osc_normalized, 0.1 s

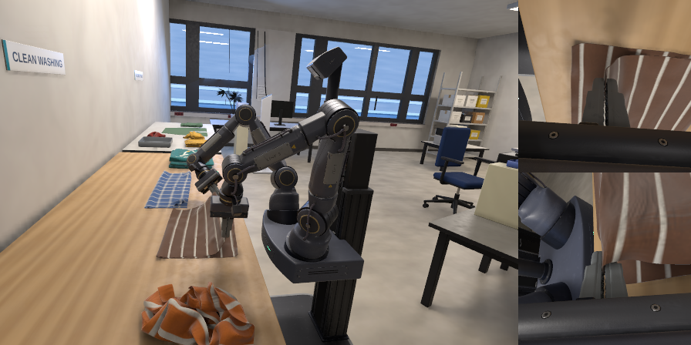R 364 -115 871, -43 77 -47, 74 1 -67, 2. L 367 214 880, 5 -19 -98, 100 0 6, 2. Base. Camera 457 1028 1318, -21 -94 -28, -98 20 7

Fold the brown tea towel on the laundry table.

[-0.026, -0.005, -0.025, -0.043, 0.005, 0.038, 1.00, -0.035, 0.002, -0.049, 0.016, 0.008, 0.001, 1.00, 0.000, 0.000, 0.000]
